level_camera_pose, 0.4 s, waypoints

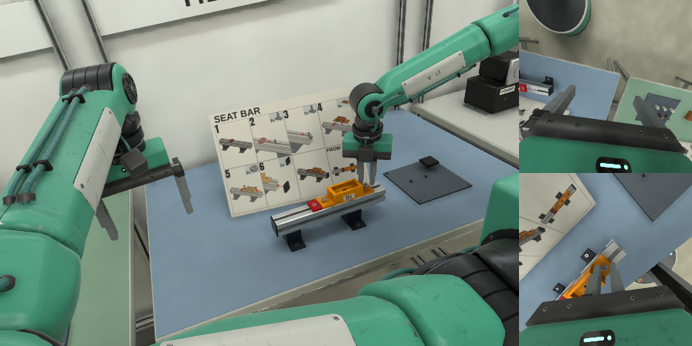R 191 546 763, -1 100 1, 94 1 -34, 16. L -228 342 446, 0 100 0, -93 0 -36, 110. Base. Camera 1520, -8 54 84, 99 15 0
R548636441499600501594501466016 L443585362500600500407500464110 B500500500

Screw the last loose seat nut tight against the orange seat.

R549637441499600501583500556016
